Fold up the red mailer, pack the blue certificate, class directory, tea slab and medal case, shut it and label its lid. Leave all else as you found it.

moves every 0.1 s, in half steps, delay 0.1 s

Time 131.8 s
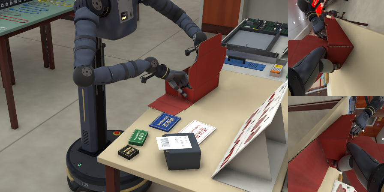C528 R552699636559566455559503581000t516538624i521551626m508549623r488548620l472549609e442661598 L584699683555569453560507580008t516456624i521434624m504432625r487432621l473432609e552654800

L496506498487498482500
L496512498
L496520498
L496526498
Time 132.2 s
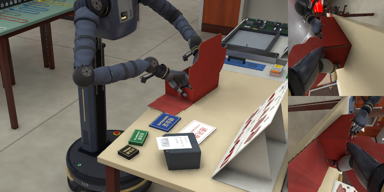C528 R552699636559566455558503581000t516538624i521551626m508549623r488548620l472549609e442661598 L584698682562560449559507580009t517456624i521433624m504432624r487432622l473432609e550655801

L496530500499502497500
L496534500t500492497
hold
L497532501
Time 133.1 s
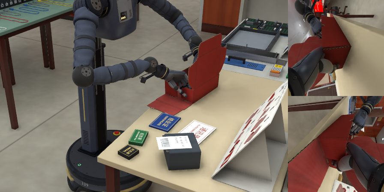C528 R552699636559566454559503581000t516538624i521551626m508549623r488548620l472549609e442661598 L584699682560561449559508580010t514457624i521432624m504432624r487432622l473432609e551655800

Lt502521501i500492501m500492501r500491500l500490500
Lt500519499
hold
hold
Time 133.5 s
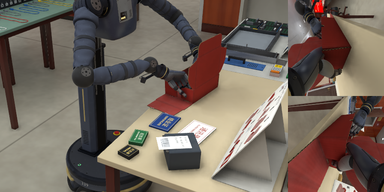C528 R552699636559566455559503581000t516538624i521550626m508549623r488547620l472549609e442661598 L583699682560562449559508580040t516478625i521424626m504424626r487424622l473422609e551655800

Lt500502500
L502518505
L502498505
L499466506
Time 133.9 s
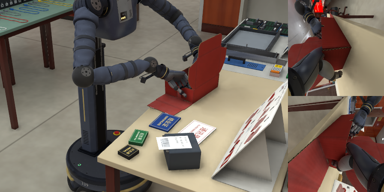C528 R552699636559566455558503581000t516538624i521550626m508549623r488547620l472549609e442661598 L583699682560562449559508580046t515484624i521423626m504423626r487423622l473421609e551655800

Rm497489493r501498499 L492428507
L484418505497494501500
L477436501498484512500
Rm499491495 L476464499499476520500
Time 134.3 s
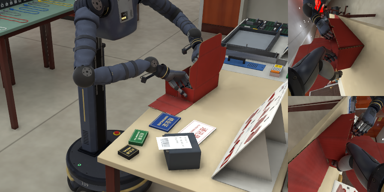C528 R552699636559566455558503581000t516538624i522550626m506549623r489548620l472549609e442661598 L581685683562561450557509582046t515484624i521423626m504423626r487423622l473421609e549655803

L477484497501472523500
L480494496501470523500
Rm498489493 L480498496501472523500
L478498495501472523500
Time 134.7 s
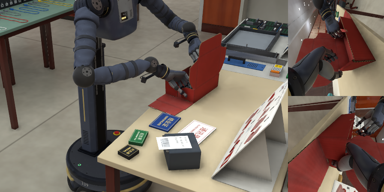C528 R552699636559566455558503581000t516538624i522550626m508549623r489548620l472549609e442661598 L577682683560571462539516591046t515484624i521423626m504423626r487423622l473421609e544663800

Rm499490494 L478498495499472522500
Rm502497499 L480498496499472522500
L480498496501472523500
L480498496501472523500
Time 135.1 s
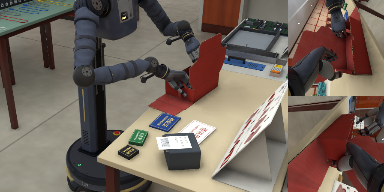C528 R552699636559567455558503581000t516538624i522551626m502549623r489548620l472549609e442661598 L572682683553581474516521596046t515484624i521423626m504423626r487423622l473421609e537672792

Rt503534482m501494496 L480498496501472523500
Rm500492495 L481498497501472523500
L481498497501472523500
Rm500493496 L480498496501474523500
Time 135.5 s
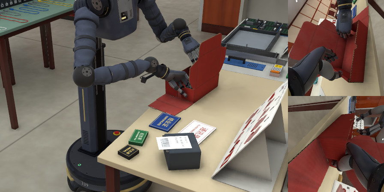C528 R552699636559566455558503581000t516538624i522551626m504549623r489548620l472549609e442661598 L567682683542590485491521597046t515484624i521423626m504423626r487423622l473421609e532678783

Rm501495497 L480498496501474523500
L481498497501472523500e477524449
L481498497501472523500
L480498496501472523500
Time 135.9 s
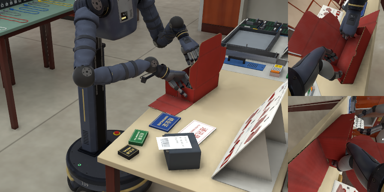C528 R552699636560566455558503581000t516538624i522551626m503549623r489548620l472549609e442661598 L561681682525596493465516592046t515484624i521423626m504423626r487423622l473421609e527684770

L481498497501472523500
L481500497501474523500
L481500497501474523500e490506463
L485498499500478518500e499502477
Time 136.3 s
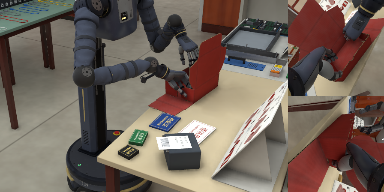C528 R552699636559566455558503581000t516538624i522551626m504549623r489548620l472549609e442661598 L556681682509600497444507583046t515484624i521423626m504423626r487423622l473421609e523686761

L494500499500490509500e502500492
Rt502534482r500497498
hold
hold
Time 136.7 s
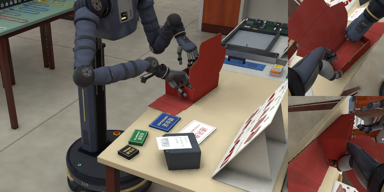C528 R552699636559566455558503581000t516538624i522551626m504549623r488548620l472549609e442661598 L554681682503600498438503579046t515484624i521423626m504423626r487423622l473421609e523686760

L500520500t500495500i500505500m500505500r500505500l500505500
L499538502500498500500
L500546504t500495500
L501546503500498500500t500494499i500504499m500502499
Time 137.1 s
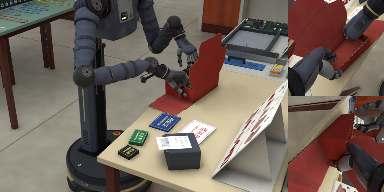C528 R552699636559567455558503581000t516538624i522551626m504549623r488548620l472549609e442661598 L554685682503600498438503578039t515480624i521427626m504427626r487427622l473425609e521687763

L501546503t500499500i500501500m500501500
L499544502
L499528502
L500508500
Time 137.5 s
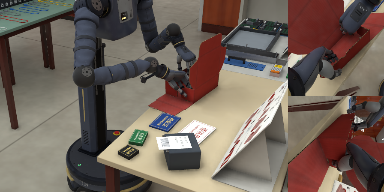C528 R552699636559567455558503581000t516538624i522551626m504549623r488548620l472549609e442661598 L554696683503600498437503578034t515477624i521429626m504429626r487428622l473426609e516688769

Rt501534482m501494497r501496498
hold
Rt500526488i498484493m501496498r500497499 Lt500497500i500505500m500505500r500504500l500504500
Rt500509497i499495498m500498499r500499500 Lt500496500i500506500m500506500r500505500l500505500
Rt500499500i501501500m500501500r500501500l500501500 Lt500496500i500506500m500506500r500505500l500505500
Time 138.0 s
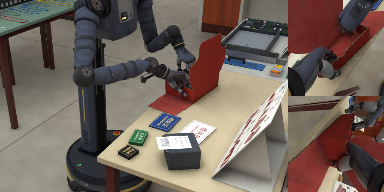C528 R552700636559567455558503581000t515538624i520551626m504550623r488548620l472549609e442661598 L554696683503600498437503578028t515476624i521433626m504433626r487431622l473429609e516688769

Rt500498500i501502500m499502500r500502500l500503500 Lt500496500i500506499m500506499r500505500l500505500
Rt500497500i501503500m500503500r500504500l500504500 Lt500496500i500506499m500506499r500505500l500505500
Rt500496500i500504500m500504500r500505500l499505500 Lt500496500i500505500m500505500r500505500l500505500
Rt500488500i500516501m500513501r500510500l499514501 Lt500496500i500504500m500504500r500505500l500505500
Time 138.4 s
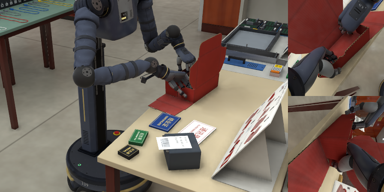C528 R552700636559567455558503581003t515535624i521554626m503552623r488551620l472552609e442661598 L554696683503600498437503578018t515471624i521439625m504439625r487436622l473434609e516688769

Rt500482500i500518500m500521502r500520501l500524500 Lt500496500i500504500m500505500r500505500l500505500
Rt500482500i499518499m500517501r500523502l501524500 Lt500496500i500505500m500505500r500505500l500505500
Rt500489500i500513499m500515501 Lt500496500i500504500m500505500r500505500l500505500
Rr500510500l501508499 Lt500496500i500505500m500505500r500505500l500505500
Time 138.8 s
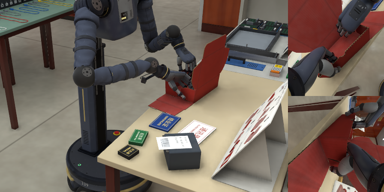C528 R552700636559567455558503581041t515517624i521574626m503572625r488573622l472577610e442661598 L554696683503600498437503578008t515467624i521444625m504445625r487442622l473441609e516688769

Ri500504500 Lt500496500i500505500m500504500r500505500l500505500
Rm501502500l500502500 Lt499496500r500504500l500504500
Lt500494498i500504498m500501499r500507500l500507500
Lt502481492i499511495m501504497
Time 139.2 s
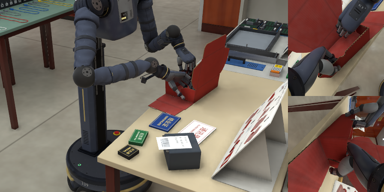C528 R552700636559567455558503581050t515514624i521579626m504579625r488580621l472582609e442661598 L554696682503600498437503578001t515464625i521447626m504449625r487448622l473446609e516688769

Lt504469485i499517491m501507496
Lt504467483i498520490m501508496
R496494503 L501504498502500501500i500521490m500509496
R494486503 L504508497503498504500r501505497
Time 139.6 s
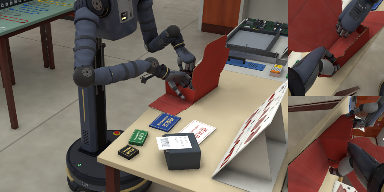C528 R552700636559567455558503581050t515514624i521579626m504579625r488580621l472582609e442661598 L555696682503600498437503578000t517460623i521448625m504450624r487453622l473451609e516688769

R493482505 L504510497m501508496
R493478505 L505512496503500504500
R483450511 L504514497t502468483r501502499
R473422513504500500500
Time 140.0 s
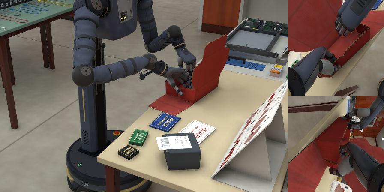C528 R549693638559567455558503581050t515514624i521579626m504579625r488580621l472582609e441660597 L555697682501600499437501577000t517461624i521448625m505451624r487455621l473451609e517687767

R461424502518498500500
R453448486530498502500
R454470476535498503500
R457482470538496502500
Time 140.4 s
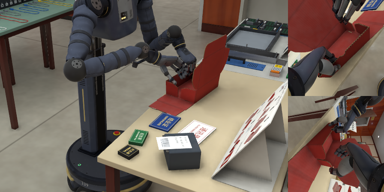C528 R540680637559574469557488581050t515514624i521579626m504580625r488580621l472582609e431648590 L555697682501600499437501577000t517461623i521448625m505451624r488455621l473451609e517688767

R458486469538496500500
R461488471538496502500
R471494478529498502500
R483496482518500500500
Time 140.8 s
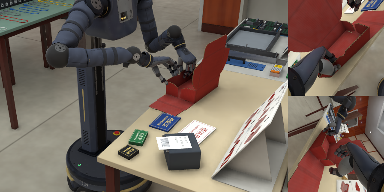C528 R532678633560579489555470578050t515514624i521579626m504580625r488580621l472582609e421635585 L555697682501600499437501577000t517461623i521448625m505451624r488455621l473451609e517688767

R486498488515498501500
R487498486513498500500
R488500485513498500500 Lt500468484
R489502483514498503500
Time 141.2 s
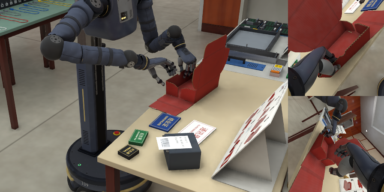C528 R528677630560580498554461574050t515514624i521579626m504580625r488580621l472582609e417626584 L555697682501600499437501577000t517461623i521448625m505451624r488455621l473451609e517688767

R488504480517498502500
R487506477518496500500
R485506476518494500500
R486510470520492501500
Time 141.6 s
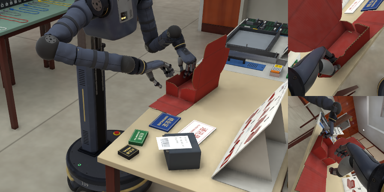C528 R525678626559580510553453570050t515514624i521579626m504580625r488580621l472582609e412627586 L555697682501600499437501577000t517461624i521448625m505451624r488455621l473451609e517688767

R488522451528490503500
R486532436533488502500e501550516
R485536429535486503500e509568521
R487534439530486502500e519566519
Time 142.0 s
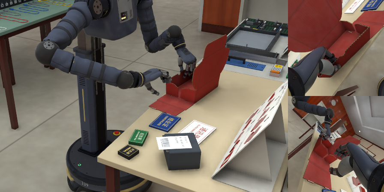C528 R520683614556575534547437562050t515514624i521579626m504580625r488580621l472582609e411637590 L555697682501600499437501577000t517461624i521448625m505451624r488455621l473451609e517688767

R494520468e515538510
hold
R502502501
hold
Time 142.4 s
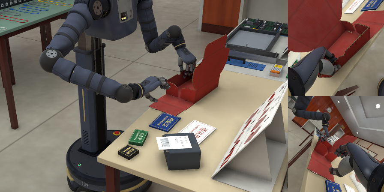C528 R519686610555573541545433559050t515514624i521579626m504580625r488580621l472582609e413642591 L555697682501600499437501577000t517461624i521448625m505451624r488455621l473451609e517688767

R503508499 L502510501499500502500
R503526499e508526511 L504500505493500505500
R504542497e509544521 L506492510486500509500
R504548497e512548524 L505484512482500509500
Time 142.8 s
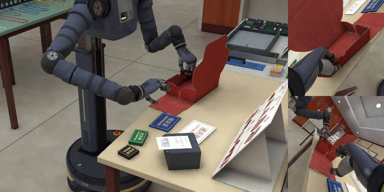C528 R519690610554573541545433559050t515514624i521579626m504580625r488580621l472582609e413644592 L555696682498600495437502577000t517461624i521448625m505451624r488454621l473451609e517688768

R503540499500498500500e512540520 L503482511486500506500t499469483m500508495r500501500
Re508520511 L502488505492500503500
R500506500
L500500500
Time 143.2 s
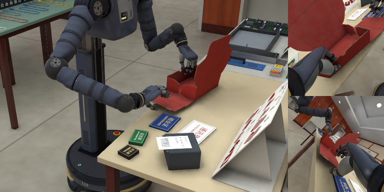C528 R520696610554573542545433559050t515514624i521579626m504580625r488580621l472582609e415652596 L556693684495599487437507577000t517460623i521447626m505450624r487454622l473451609e516687772

Lt499470484i498521489m500509495r501503498
hold
hold
R500498500 L500500500499500502500
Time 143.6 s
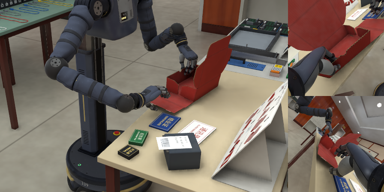C528 R520696610554573542545433559050t515514624i521579626m504580625r488580621l472582609e415652596 L556693684495599487437507577000t517460623i522448625m505451624r488454621l473451609e515687773

hold
hold
hold
R501504503 L500492500495500504500
R503508506 L502484501488500510500
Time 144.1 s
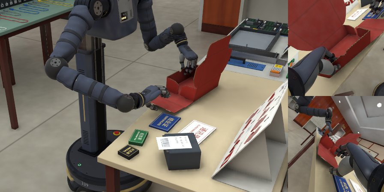C528 R520696610554573542545433559050t515514624i521579626m504580625r488580621l472582609e415652596 L556693684494599487437507577000t517460623i522448625m505451624r488454621l473451609e515687773

R505510507 L501482503485500510500
R507510508 L501484503488500510500
L501490503493500505500
hold
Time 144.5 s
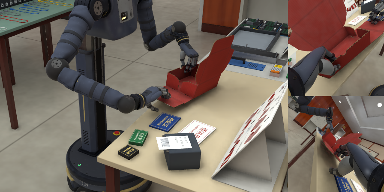C528 R521698611554573542545433559051t515514624i521579626m504580625r488580621l472582609e416654597 L556690684488597479436509576000t517460623i522448626m505451624r488454621l473451609e515687774

hold
hold
R507496513503502499500
R516492525
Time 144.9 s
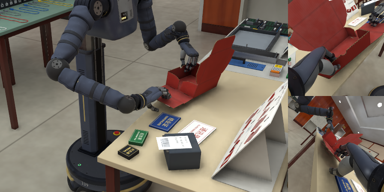C528 R521698612554573542545433559051t515514624i521580626m504580625r488580621l472582609e416654597 L556690684487597478436509576000t517460623i522448626m505451624r488454621l473451609e515687774

R518490530504500497500
R517490527504500497500 L500500500t498470484r500502499
R511490517504502497500 L497510496506500497500
R506486506505502496500 L497522492515500492500
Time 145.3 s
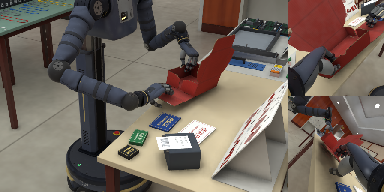C528 R525696618556571544544431557051t515514624i521580626m504580625r488580621l472582609e417656598 L556690684488597478436509576000t517460623i522448626m505451624r487454621l473451609e515687774

R502486501505500496500e497512510 L496526491520500488500
R500486500505498496500e499514511 L496526491520500488500
R501486503505500496500 L497526492520500488500
R502484505507500495500 L497524492519502490500
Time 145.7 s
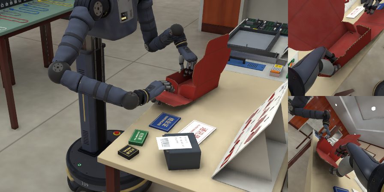C528 R526692618558567546542427554051t515514624i521580626m504580625r488580621l472582609e417658600 L556696682497600494436503577000t517461623i522448625m505451624r487454621l473451609e517687769

R508468511511500492500t500501500e502520517 L497516496512502495500
R516454517515500490500e504528522 L498512499
R521450525515500490500e506524519 L497512501502500501500
R524450528511500492500t500503500e509526521
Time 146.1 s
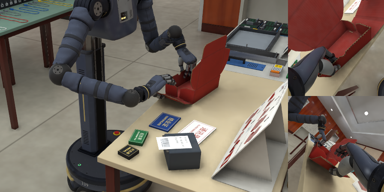C528 R528685621562560551537420548052t515512624i521580626m504580625r488580621l472582609e417661603 L555697682501600499437501578000t517461623i522449625m505451624r487454621l473451609e518687768

R526454532508500493500
R529460536511500492500t500503500
R531466539511500492500t500503500
R534470543508500493500
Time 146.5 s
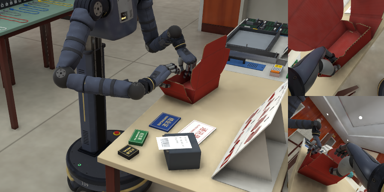C528 R533675628565552555533415541051t515514624i521580626m504580625r488580621l472582609e420666607 L555697682501600499437501577000t517461623i522449625m505451624r487454621l473451609e518687768

R537478546507500495500t501503500
R538486547506500497500e530518511
R538498547504500497500e530516511 Lt498469484i497520490r501503499
R537508546e532518517
